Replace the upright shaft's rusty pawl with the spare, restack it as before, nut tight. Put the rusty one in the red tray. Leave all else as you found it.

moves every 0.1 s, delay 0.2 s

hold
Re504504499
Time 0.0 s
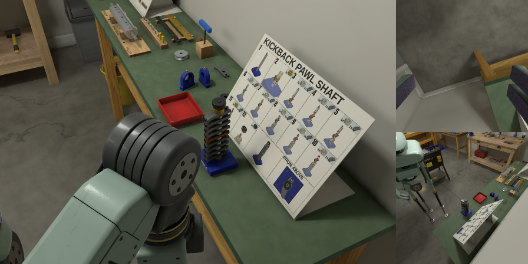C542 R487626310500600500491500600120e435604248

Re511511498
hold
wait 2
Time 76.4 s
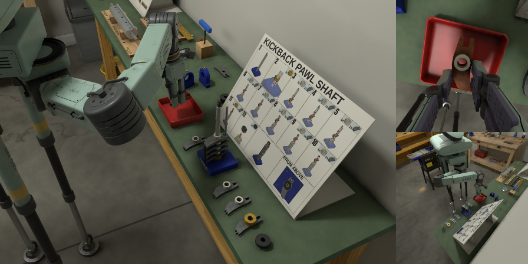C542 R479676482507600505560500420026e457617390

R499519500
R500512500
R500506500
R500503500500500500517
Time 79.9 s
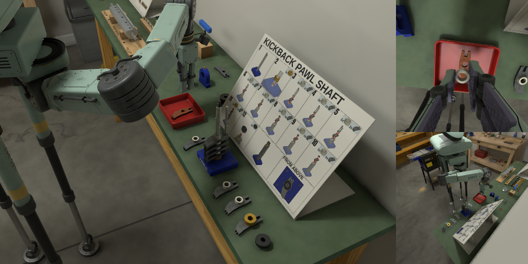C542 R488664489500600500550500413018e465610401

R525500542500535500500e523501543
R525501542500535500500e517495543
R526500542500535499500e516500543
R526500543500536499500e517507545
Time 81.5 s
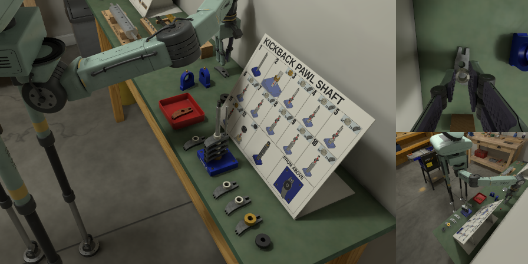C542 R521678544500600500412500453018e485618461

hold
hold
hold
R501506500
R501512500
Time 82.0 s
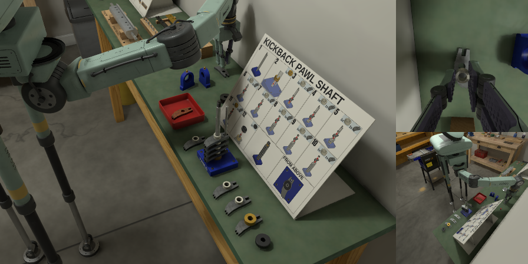C542 R521679544500600500412500453018e485619460

R501513500
R500510500
R500508500
R500508500
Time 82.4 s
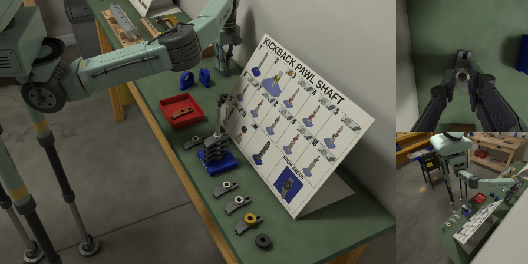C542 R521683544500600500412500453018e486620460

R501505500
R500502500500500500526
hold
hold
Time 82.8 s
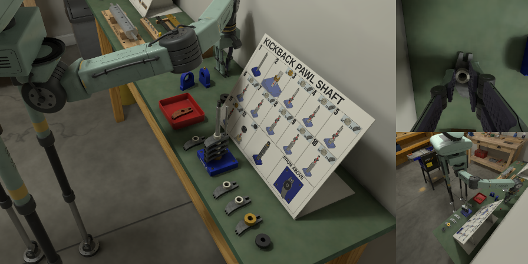C542 R521686544500600500412500453018e486622460

hold
hold
hold
hold
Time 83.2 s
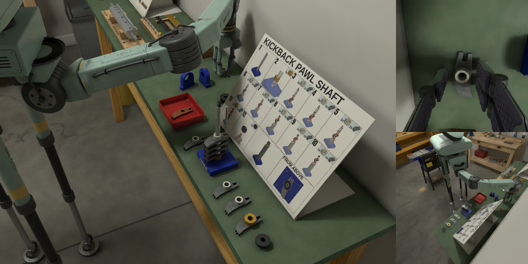C542 R521686544500600500412500453044e486622460

hold
R500505500
R499508499500500500481
R499507499
hold
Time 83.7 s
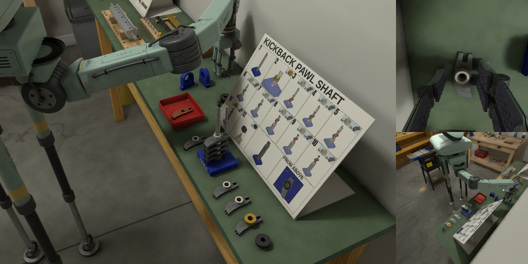C542 R521687544500600500412500453044e486622460

hold
hold
hold
hold
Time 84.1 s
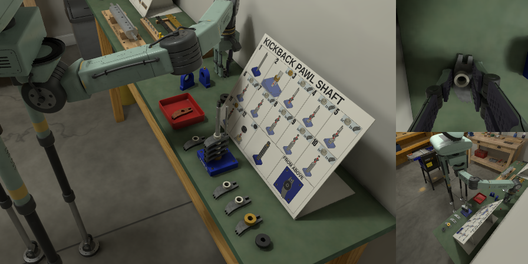C542 R521688544500600500412500453027e487623460

hold
R500490500
R500479500
R500465500
R500456499
R499451493500499500500
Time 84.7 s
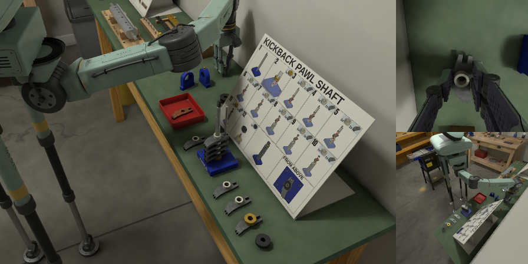C542 R521683544500600500412500453027e486621460

R497454484500495500500
R495461473500484500500
R493469463500474500500
R491475455499470500500e495494458
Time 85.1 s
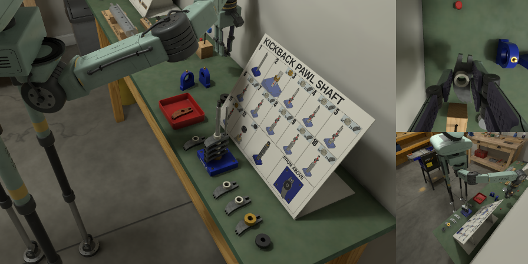C542 R520662539500600501415501448027e483612458

R491480453499470500500e494497457
R491481452500470501500
R490481451500470501500
R490481451499470500500
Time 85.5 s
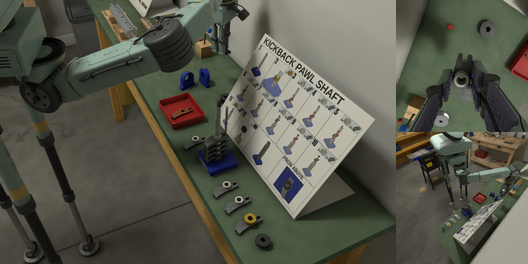C542 R516652520501600500445501417027e481608441

R490481451499470500500
R490481451499470501500
R491481452499470501500
R491481451500469501500
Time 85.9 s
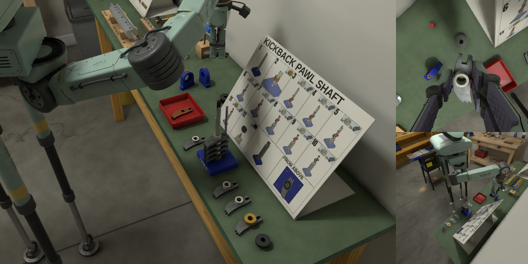C542 R512644499501600501486501401027e475607422

R491482451500470501500e480502467
R493484450499470500500e477499468
R494486451499472500500e473494470
R496490449499480501500e470494470
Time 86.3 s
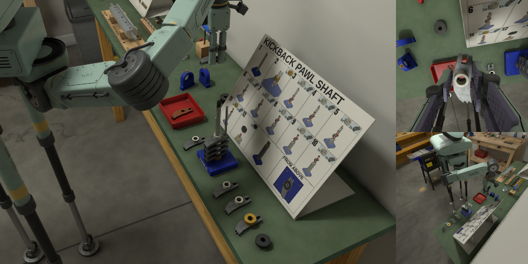C542 R508636478500600501530501405027e467608406

R499493449500490501500e474500473
R502497447e472499474
R504500447499499500500e470496477
R504502451e476500482
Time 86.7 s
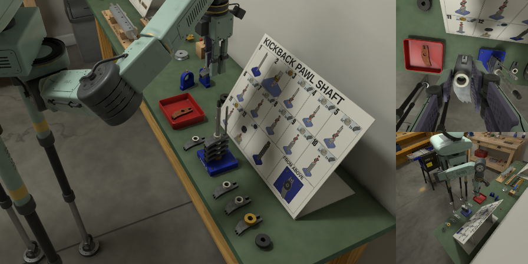C542 R507632456500600501553501416027e456607393

R505502454e481506484
R504502466e487505489
R503501476e489498494
R501500488e493495498
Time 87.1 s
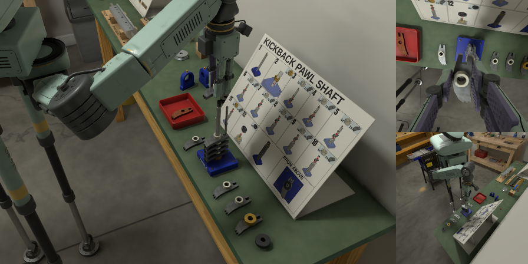C542 R509632435500600500554500416027e445608385

Re497497500
hold
hold
R500503500
R501507500500499500500
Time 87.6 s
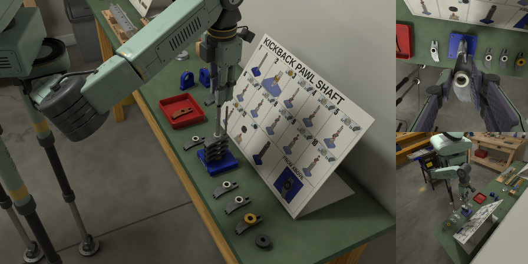C542 R510633431500600500554500416027e442607383

R501509500
R500509500
R499509500
R500509500
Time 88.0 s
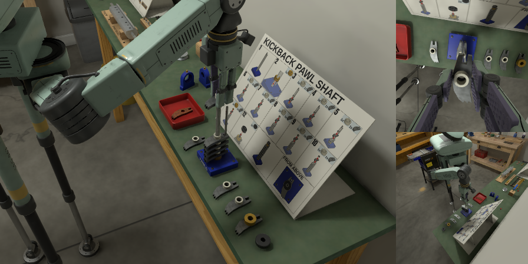C542 R510635431500600500554500416027e442608382

R500510500
R500512500
R500516500
R500523500
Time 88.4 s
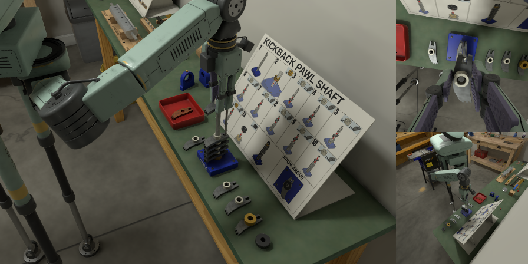C542 R510639431500600500554500416027e442610381

R500527500
R500528500e495505495
R500528500e492498496
R500526500e494499497
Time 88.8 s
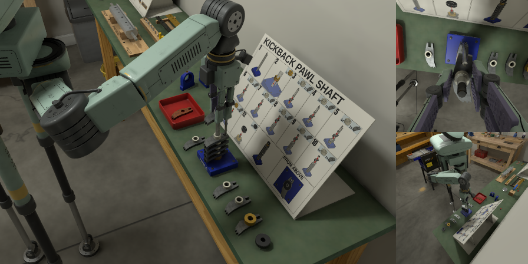C542 R510648431500600500555500416027e441615379

R500520500
R500514500
R500507500
R500502500500500500517
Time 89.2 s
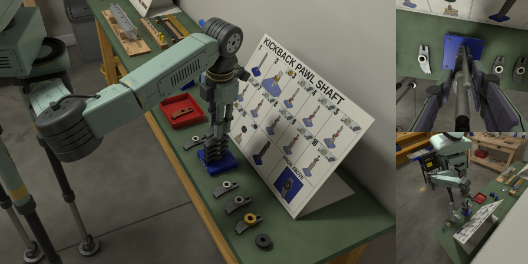C542 R510660431500600500554500416027e439615377

hold
hold
R500500500
hold
